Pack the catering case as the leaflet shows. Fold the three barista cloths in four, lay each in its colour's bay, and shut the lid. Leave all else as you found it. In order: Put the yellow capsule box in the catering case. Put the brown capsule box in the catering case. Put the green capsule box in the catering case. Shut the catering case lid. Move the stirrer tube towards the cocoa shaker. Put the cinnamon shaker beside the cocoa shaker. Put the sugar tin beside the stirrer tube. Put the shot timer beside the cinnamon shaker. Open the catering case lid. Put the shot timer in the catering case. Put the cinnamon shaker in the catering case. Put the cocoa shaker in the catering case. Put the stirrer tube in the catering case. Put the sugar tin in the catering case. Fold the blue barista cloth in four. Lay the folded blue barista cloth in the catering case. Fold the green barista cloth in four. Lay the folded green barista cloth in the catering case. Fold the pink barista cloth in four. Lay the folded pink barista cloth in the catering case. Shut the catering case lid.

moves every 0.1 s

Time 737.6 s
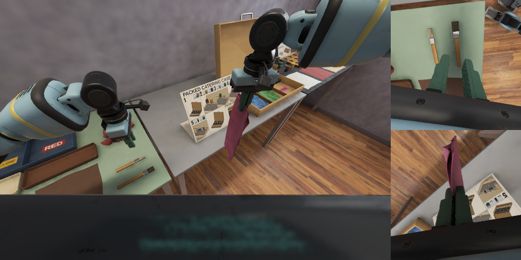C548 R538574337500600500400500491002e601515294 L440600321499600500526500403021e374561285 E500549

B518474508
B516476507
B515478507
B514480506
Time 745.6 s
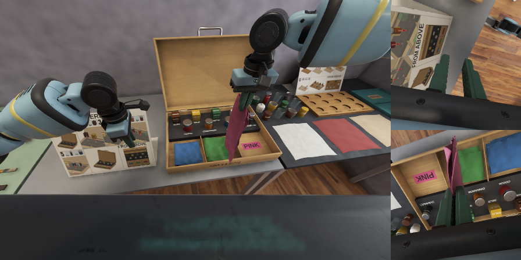C548 R538574337501600500400501491002e603515295 L440600321499600500526500403021e375561285 E500549

B510473508
B510475508
B510477508
B509478507
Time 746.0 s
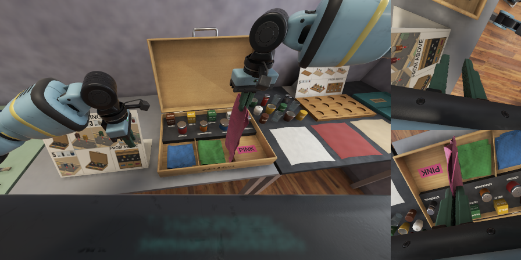C548 R538574337500600500400500491002e601515294 L440600321499600500526500404021e374561285 E500549

B508479507
B508481506
B507483506
B506484505
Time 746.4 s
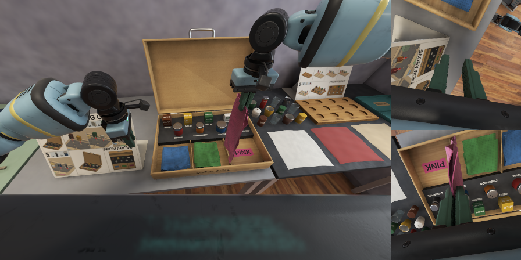C548 R538574337500600500400500491002e601515294 L440600321499600500526500403021e374561285 E500549

B506485505
B505487504
B504489503
B504491503
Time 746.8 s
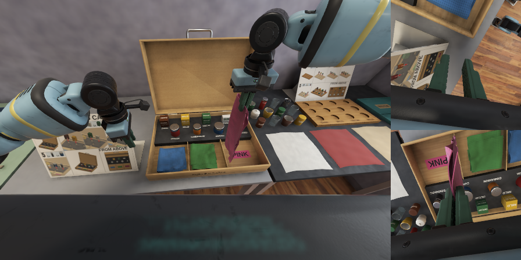C548 R538574337500600500400500491002e601515294 L440600321499600500526500403021e374561285 E500549

B503492503
B502494502
B502496501
B501497501
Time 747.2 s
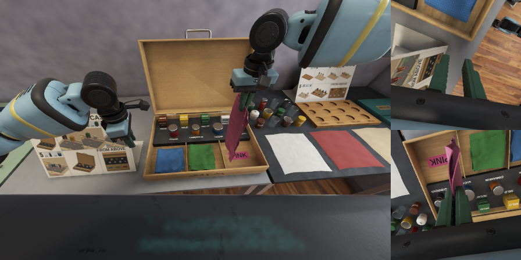C548 R538574337500600500400500491002e601515294 L440600321499600500526500403021e374561285 E500549

hold
hold
hold
hold
